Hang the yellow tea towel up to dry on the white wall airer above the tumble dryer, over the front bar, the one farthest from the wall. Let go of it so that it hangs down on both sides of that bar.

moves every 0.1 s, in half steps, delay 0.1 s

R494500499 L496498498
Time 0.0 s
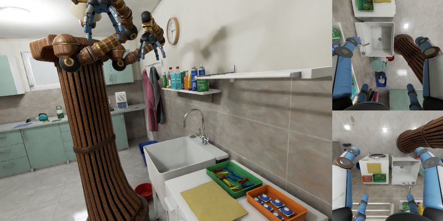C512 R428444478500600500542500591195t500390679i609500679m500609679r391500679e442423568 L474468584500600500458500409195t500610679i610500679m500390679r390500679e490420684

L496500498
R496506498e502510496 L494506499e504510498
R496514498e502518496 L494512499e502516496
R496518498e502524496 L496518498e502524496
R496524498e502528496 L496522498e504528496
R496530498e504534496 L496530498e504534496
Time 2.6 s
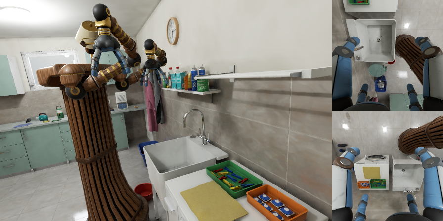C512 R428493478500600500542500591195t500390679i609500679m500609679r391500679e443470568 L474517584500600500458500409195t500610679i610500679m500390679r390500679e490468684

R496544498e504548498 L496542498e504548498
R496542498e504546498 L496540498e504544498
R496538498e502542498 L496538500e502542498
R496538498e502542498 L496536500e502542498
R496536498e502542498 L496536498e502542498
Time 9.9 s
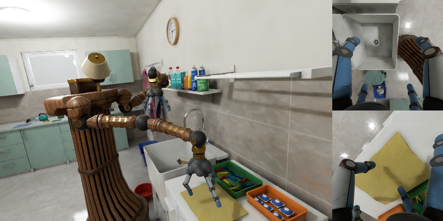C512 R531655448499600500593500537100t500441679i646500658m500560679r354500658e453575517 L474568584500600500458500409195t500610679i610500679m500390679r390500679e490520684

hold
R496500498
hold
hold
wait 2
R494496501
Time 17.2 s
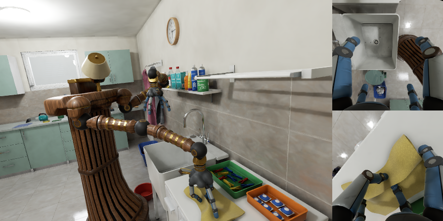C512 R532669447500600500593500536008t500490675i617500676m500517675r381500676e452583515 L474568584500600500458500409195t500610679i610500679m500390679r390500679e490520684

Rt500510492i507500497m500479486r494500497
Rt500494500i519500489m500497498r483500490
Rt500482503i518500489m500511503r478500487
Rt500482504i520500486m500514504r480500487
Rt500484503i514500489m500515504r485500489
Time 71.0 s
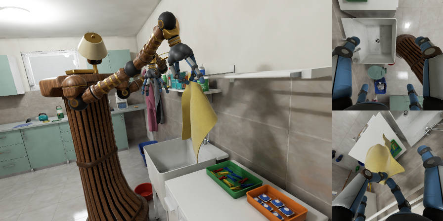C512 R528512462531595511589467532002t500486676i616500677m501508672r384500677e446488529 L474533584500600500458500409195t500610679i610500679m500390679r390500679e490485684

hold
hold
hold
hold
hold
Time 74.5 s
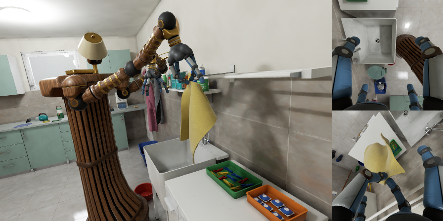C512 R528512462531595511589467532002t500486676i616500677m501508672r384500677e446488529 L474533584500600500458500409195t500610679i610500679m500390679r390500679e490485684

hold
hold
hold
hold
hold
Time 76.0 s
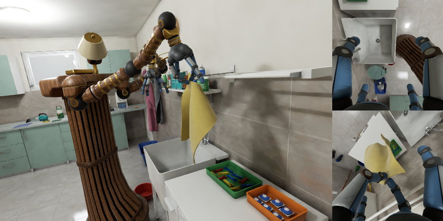C512 R528512462531595511589467532002t500486676i616500677m501508672r384500677e446488529 L474533584500600500458500409195t500610679i610500679m500390679r390500679e490485684

hold
hold
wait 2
R494492501 L496492498
R494484501e501492486 L496484498e504490496
R494476499e503482486 L496476498e506480495
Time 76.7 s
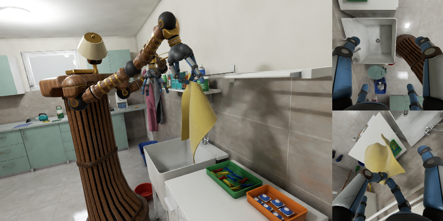C512 R528512463531595511589467532002t500486676i616500677m501508672r384500677e446487529 L474533584500600500458500409195t500610679i610500679m500390679r390500679e490485684

R494468499e503472488 L494468499e506472495
R496460498e501466486 L494460499e504466496
R496452498e498460482 L496452498e502460496
R494448499e496458480 L496448498e502460496
R494454501e498462484 L496454498e504464496
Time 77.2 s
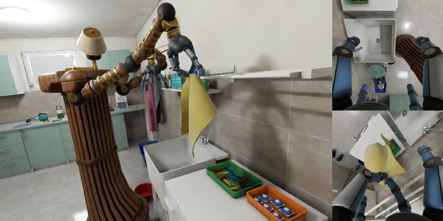C512 R528502462530595511589468533002t500486676i616500677m501508672r384500677e446478529 L474523584500600500458500409195t500610679i610500679m500390679r390500679e490475684

R496460500e501464486 L496460498e504466496
R496462498e501464486 L498462500e504466496
R496462498e501466486 L496462500e504466496
R494460499e501466486 L496460498e504466496
R494460499e501466486 L496460498e504466496
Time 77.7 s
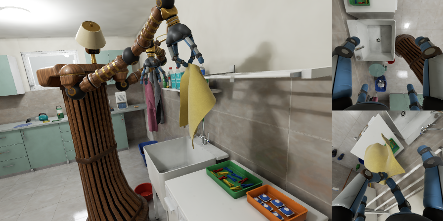C512 R528490462531595511589467532002t500486676i616500677m501508672r384500677e445467528 L474511584500600500458500409195t500610679i610500679m500390679r390500679e489464684

R494462499e501466488 L496462498e504466496
R494464499e501466488 L494464499e504466496
R496460500e499464486 L496460498e504466496
R496458500e498464484 L496458498e504466496
R494464499e501468486 L496464498e506468495
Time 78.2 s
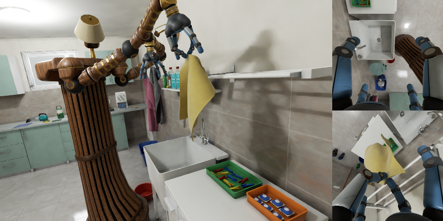C512 R528480463531595511589467532002t500486676i616500677m501508672r384500677e445456528 L474501584500600500458500409195t500610679i610500679m500390679r390500679e489454684

R494462499e501468486 L496462498e506468495
R494460499e501466486 L496460498e504466496
R494462499e501466486 L494462499e504466496
R494462499e501466486 L494462501e504466496
R494460499e500464484 L496460498e504466496
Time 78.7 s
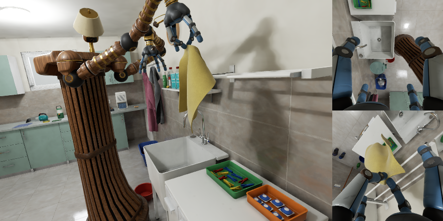C512 R528469462531595511589467532002t500486676i616500677m501508672r384500677e446446529 L474490584500600500458500409195t500610679i610500679m500390679r390500679e489443684

R494462499e501466486 L496462498e506466495
R496460500e501464486 L496460498e506466495
R496458500e501462486 L496458498e504464496
R494458499e498462484 L496458498e504462496
R494460499e500464484 L494460499e504464496
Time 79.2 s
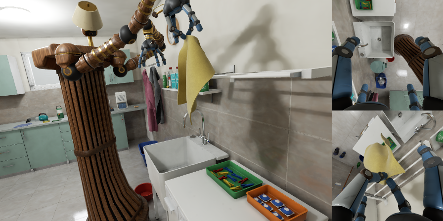C512 R528458463530595511589467532002t500486676i616500677m501508672r384500677e446435529 L474479584500600500458500409195t500610679i610500679m500390679r390500679e490432684

R494458499e500464484 L494460499e506466495
R494462499e501466488 L496462498e506466495
R494470499e503470492 L496470498e506468495
R494480499e503480490 L496480498e506480495
R496488498e501492486 L496488498
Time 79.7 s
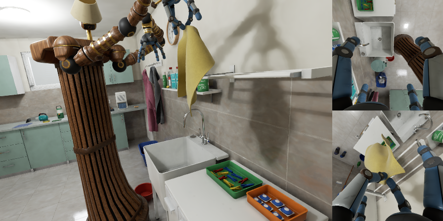C512 R528448462531595511589467532002t500486676i616500677m501508672r384500677e446425529 L474470584500600500458500409195t500610679i610500679m500390679r390500679e490422684

R496496500
hold
R494498499
hold
hold
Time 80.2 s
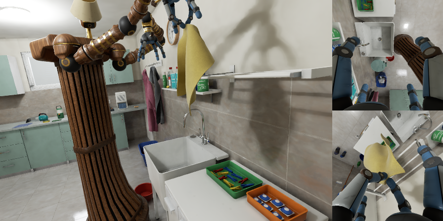C512 R528447463531595511589467532002t500486676i616500677m501508672r384500677e446423530 L474468584500600500458500409195t500610679i610500679m500390679r390500679e490420684

hold
hold
hold
hold
hold
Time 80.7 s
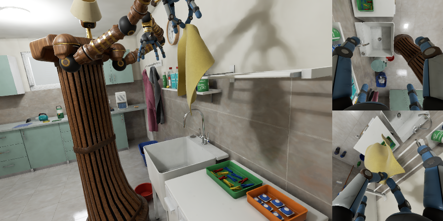C512 R528447463531595511589467532002t500486676i616500677m501508672r384500677e446423530 L474468584500600500458500409195t500610679i610500679m500390679r390500679e490420684

hold
hold
hold
hold
hold
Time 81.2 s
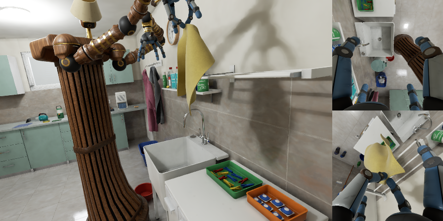C512 R528447463531595511589467532002t500486676i616500677m501508672r384500677e446423530 L474468584500600500458500409195t500610679i610500679m500390679r390500679e490420684

hold
hold
hold
hold
hold
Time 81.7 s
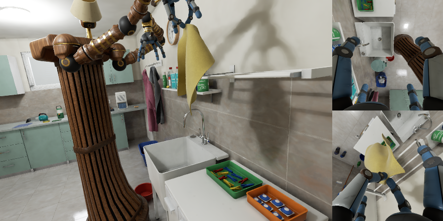C512 R528447463531595511589467532002t500486676i616500677m501508672r384500677e446423530 L474468584500600500458500409195t500610679i610500679m500390679r390500679e490420684

hold
hold
hold
R494498499
hold
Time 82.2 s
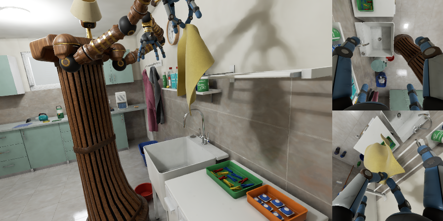C512 R528447463531595511589467532002t500486676i616500677m501508672r384500677e446423530 L474468584500600500458500409195t500610679i610500679m500390679r390500679e490420684

hold
R498498500
R504498502500500498500
R515500505501500494500
R527500507501500492500
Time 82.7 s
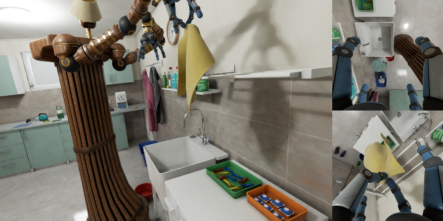C512 R530447463532594511588467532002t500486676i616500677m501508672r384500677e446423529 L474468584500600500458500409195t500610679i610500679m500390679r390500679e490420684

R539500510499500488500
R550500513499498486500
R556500514500498484500
R558500514500500484500
R558502514500500484500
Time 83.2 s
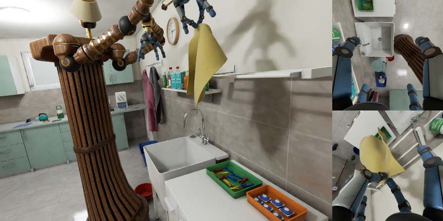C512 R544448467542590512584457533002t500486676i616500677m501508672r384500677e446424528 L474468584500600500458500409195t500610679i610500679m500390679r390500679e490420684

R560502516500500482500
R560500516500500482500
R558500516498498482500
R558502514498498482500
R556502512500500482500
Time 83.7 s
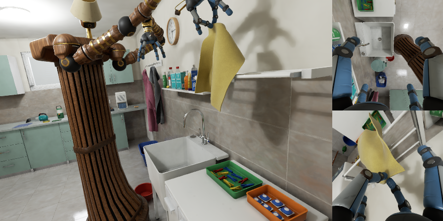C512 R563448471554584512577446534002t500486676i616500677m500508672r384500677e447426523 L474468584500600500458500409195t500610679i610500679m500390679r390500679e490420684

R545500511500500484500
R533500509501500488500
R521498506501500490500
R510498503499500492500
R500500502
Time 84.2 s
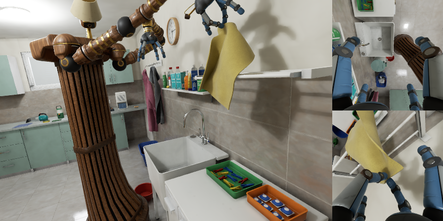C512 R576448474562578512571438534002t500487676i616500677m500508672r384500677e446428517 L474468584500600500458500409195t500610679i610500679m500390679r390500679e490420684

hold
hold
hold
hold
hold
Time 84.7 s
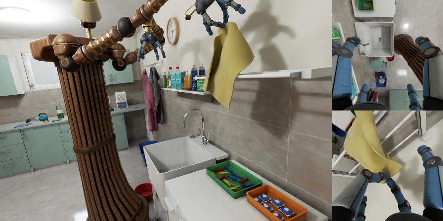C512 R576448475563577512570438534002t500487676i616500677m500508672r384500677e446429517 L474468584500600500458500409195t500610679i610500679m500390679r390500679e490420684

hold
R486500499
R486500499
hold
hold
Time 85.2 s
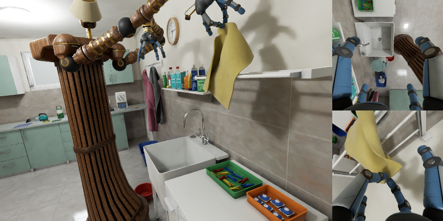C512 R576448474563577512570437534002t500487676i616500677m500508672r384500677e447429519 L474468584500600500458500409195t500610679i610500679m500390679r390500679e490420684

hold
R490500499
hold
hold
hold
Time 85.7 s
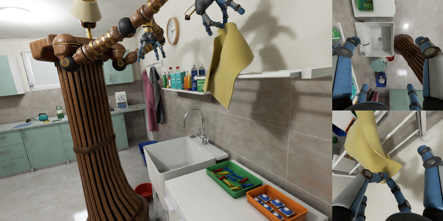C512 R575449474563577512570438534002t500487676i616500677m500508672r384500677e447429519 L474468584500600500458500409195t500610679i610500679m500390679r390500679e490420684

hold
hold
hold
hold
hold
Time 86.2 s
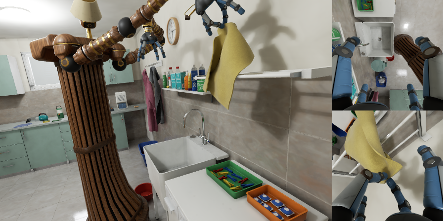C512 R576449474563577512570438534002t500487676i616500677m500508672r384500677e447429519 L474468584500600500458500409195t500610679i610500679m500390679r390500679e490420684

hold
hold
hold
hold
hold
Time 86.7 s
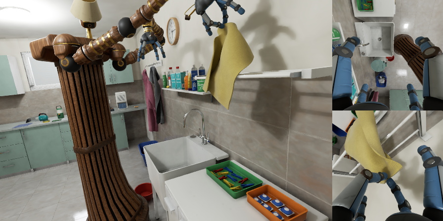C512 R575449474563577512570438534002t500487676i616500677m500508672r384500677e447429519 L474468584500600500458500409195t500610679i610500679m500390679r390500679e490420684

hold
hold
hold
hold
hold
hold
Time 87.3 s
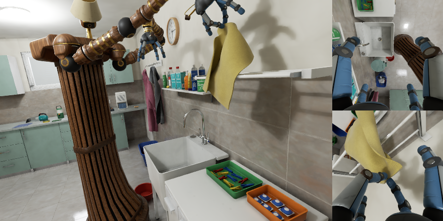C512 R575449474563577512570438534002t500487676i616500677m500508672r384500677e447429519 L474468584500600500458500409195t500610679i610500679m500390679r390500679e490420684

hold
R490504501500500500500
R488512503500500502500
R487522507501500506500
R485532510501502510500
R483540512499502512500
R481546514499500514500
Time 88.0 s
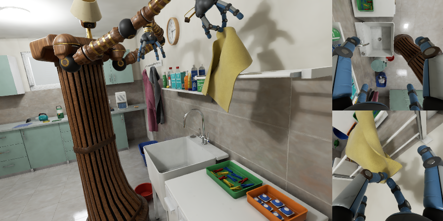C512 R574454476559580512573441534002t500487676i616500677m500508672r384500677e448431521 L474468584500600500458500409195t500610679i610500679m500390679r390500679e490420684

R482548516499500514500
R482548516499502514500
R484548518501502514500
R484548518501500512500
R484550518499500512500
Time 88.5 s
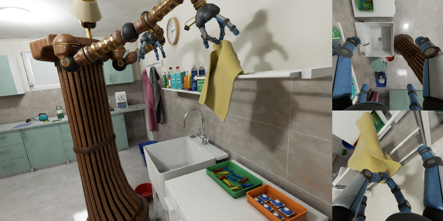C512 R572467480548587512581451533002t500486676i616500677m500508672r384500677e450435523 L474468584500600500458500409195t500610679i610500679m500390679r390500679e490420684

R486548520499500512500
R486544520501500510500
R488544519501500508500
R492540519501500508500
R496536517
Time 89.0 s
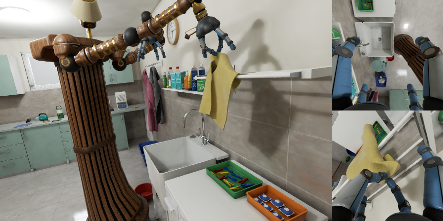C512 R570481486539591512585459533002t500486676i616500677m501508672r384500677e452441526 L474468584500600500458500409195t500610679i610500679m500390679r390500679e490420684

R497534514500500504500
R500532518
R498530516
R498530518500500502500
R498528516
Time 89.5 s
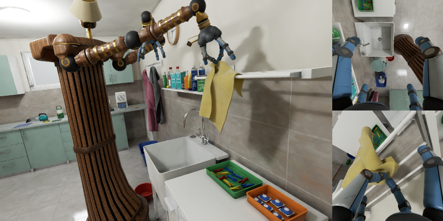C512 R571491490536593512587462533002t500486676i616500677m501508672r384500677e453446527 L474468584500600500458500409195t500610679i610500679m500390679r390500679e490420684

R497522510
R495514509500500500500
R492508503
hold
R490500501
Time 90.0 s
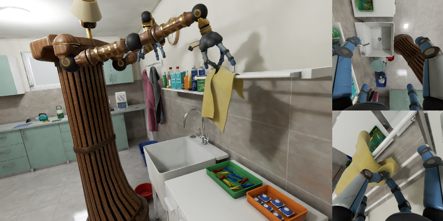C512 R573497493534593512587464533002t500486676i616500677m501508672r384500677e453449527 L474468584500600500458500409195t500610679i610500679m500390679r390500679e490420684

R490500501
hold
hold
hold
R488498501
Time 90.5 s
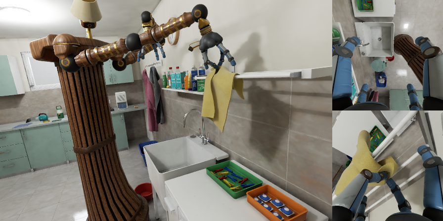C512 R573497493534593512587464533002t500486676i616500677m501508672r384500677e453449527 L474468584500600500458500409195t500610679i610500679m500390679r390500679e490420684

R488498503
hold
hold
R490498499
hold
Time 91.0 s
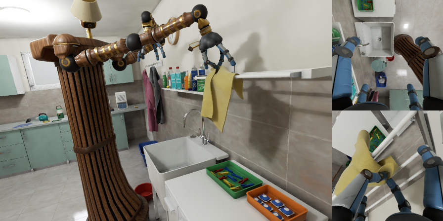C512 R573497494534593512587464533002t500486676i616500677m501508672r384500677e454449528 L474468584500600500458500409195t500610679i610500679m500390679r390500679e490420684

hold
hold
hold
hold
hold
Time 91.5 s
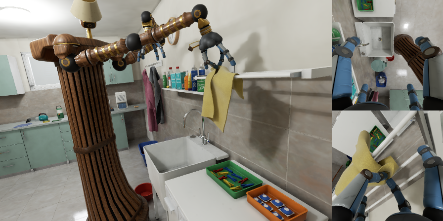C512 R573497493534593512587464533002t500486676i616500677m501508672r384500677e454449528 L474468584500600500458500409195t500610679i610500679m500390679r390500679e490420684

hold
hold
hold
hold
hold
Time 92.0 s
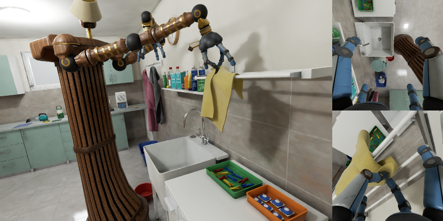C512 R573497494534593512587464533002t500486676i616500677m501508672r384500677e454449528 L474468584500600500458500409195t500610679i610500679m500390679r390500679e490420684

hold
hold
hold
hold
hold
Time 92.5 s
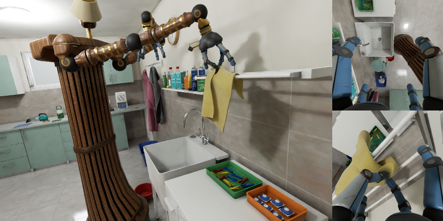C512 R573497494534593512587464533002t500486676i616500677m501508672r384500677e454449528 L474468584500600500458500409195t500610679i610500679m500390679r390500679e490420684

R494498503
R497498508502500496500
R502498516503500494500
R510498523503500492500
R515496525503500490500
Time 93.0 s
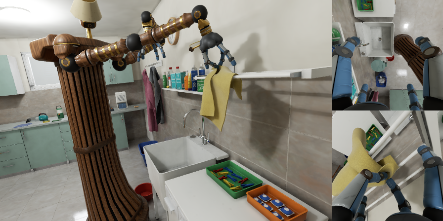C512 R575497496537592513586461532002t500486676i616500677m501508672r384500677e454449529 L474468584500600500458500409195t500610679i610500679m500390679r390500679e490420684

R515496527505500487500
R515496527505500487500
R515496525503500488500
R515496525503500488500
R515496527505500487500
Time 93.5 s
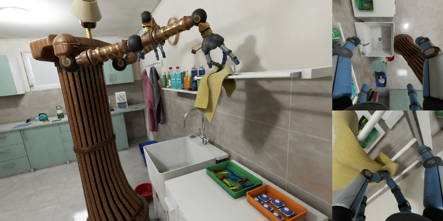C512 R582496503546587517582451530002t500486676i616500677m501508672r384500677e454450535 L474468584500600500458500409195t500610679i610500679m500390679r390500679e490420684

R517496524505500487500
R514496521505500489500
R508498515503500492500
R501498510
R496498504
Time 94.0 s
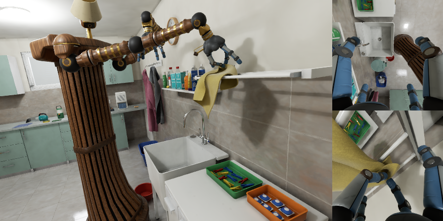C512 R587495509553582520577443529002t500486676i616500677m501508672r384500677e454450540 L474468584500600500458500409195t500610679i610500679m500390679r390500679e490420684

R494496501
hold
hold
hold
hold
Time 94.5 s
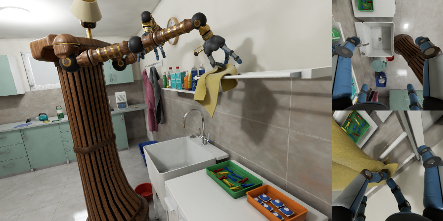C512 R588495510554582520577443528002t500486676i616500677m501508672r384500677e454450540 L474468584500600500458500409195t500610679i610500679m500390679r390500679e490420684

R494498499
R496498498
hold
hold
hold
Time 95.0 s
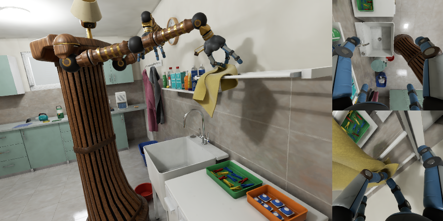C512 R588495510554582520577443528002t500486676i616500677m501508672r384500677e454450538 L474468584500600500458500409195t500610679i610500679m500390679r390500679e490420684

hold
hold
hold
hold
hold
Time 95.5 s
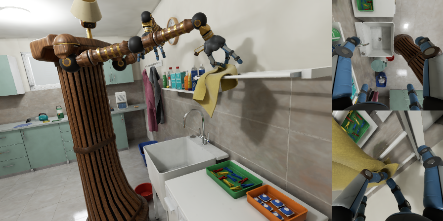C512 R588495510554582520577443528002t500486676i616500677m501508672r384500677e454450539 L474468584500600500458500409195t500610679i610500679m500390679r390500679e490420684

hold
hold
hold
hold
hold
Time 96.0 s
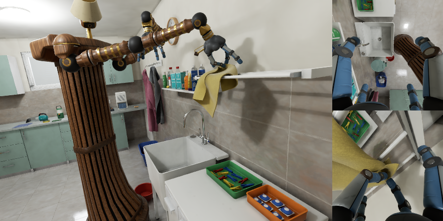C512 R588495510554582520577443528002t500486676i616500677m501508672r384500677e454450539 L474468584500600500458500409195t500610679i610500679m500390679r390500679e490420684

hold
hold
hold
hold
hold
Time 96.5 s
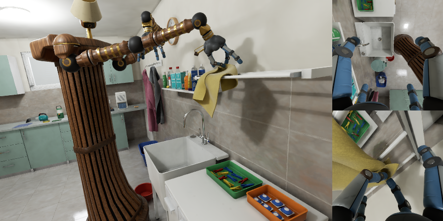C512 R588495510554582520577443528002t500486676i616500677m501508672r384500677e454450539 L474468584500600500458500409195t500610679i610500679m500390679r390500679e490420684

hold
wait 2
R488494497
R483488494500500502500
R475480492498500504500e502502476
R469474487499500506500
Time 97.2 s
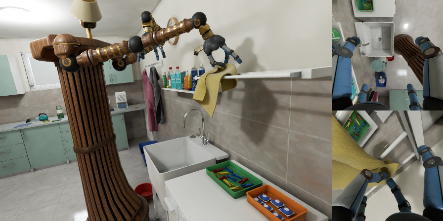C512 R587494509553582520577443528002t500486676i616500677m501508672r384500677e454450539 L474468584500600500458500409195t500610679i610500679m500390679r390500679e490420684

R467474487499500506500
R464472484497500506500
R464478486497500508500
R464486482495500511500
R464502480495500513500
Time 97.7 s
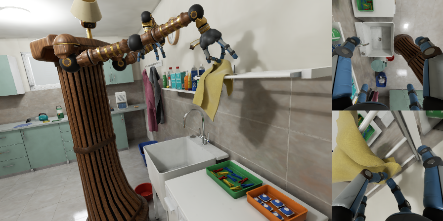C512 R580488506548586518581449530002t500486676i616500677m501508672r384500677e454447541 L474468584500600500458500409195t500610679i610500679m500390679r390500679e490420684

R464512480495500515500
R466518479495500515500
R470520483495500513500
R479526490495500511500
R485528495497500508500
